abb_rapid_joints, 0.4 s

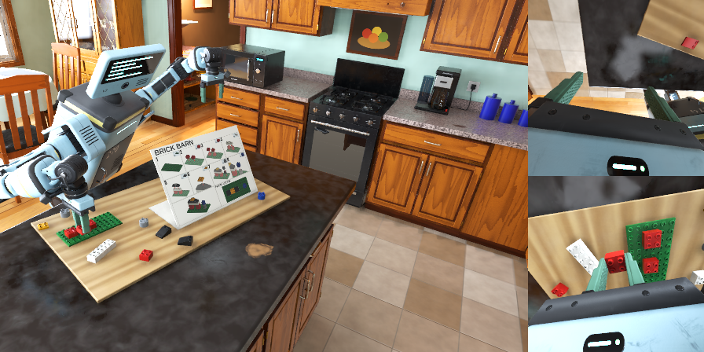R joints -35 78 83 108 90 -111 -58, 318 -585 87, 1 -1 -100, -90 44 -1, 31. L joints 162 47 -104 87 -59 111 14, 471 302 293, 0 0 -100, -47 -88 0, 110. Torso joints 405. Base. Camera 1025 -1449 831, -13 87 -47, 98 18 7
T_ROB_R: MoveAbsJ [-34.9,77.8,82.9,107.8,89.9,-111.0,-57.8], vmax, fine, tool0;
T_ROB_R: g_MoveTo 30.6;
T_ROB_L: MoveAbsJ [162.2,46.5,-104.4,87.2,-59.4,110.5,14.4], vmax, fine, tool0;
T_ROB_L: g_MoveTo 110.0;
Set_torso [404.7];
Set_base [0.0,0.0,0.0];

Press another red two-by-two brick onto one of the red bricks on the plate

T_ROB_R: MoveAbsJ [-41.6,66.5,89.3,120.5,92.3,-111.2,-52.3], vmax, fine, tool0;
T_ROB_R: g_MoveTo 0.0;
T_ROB_L: MoveAbsJ [161.8,46.5,-104.6,87.3,-59.5,110.2,14.3], vmax, fine, tool0;
Set_torso [406.9];
Set_base [-0.2,0.2,0.0];
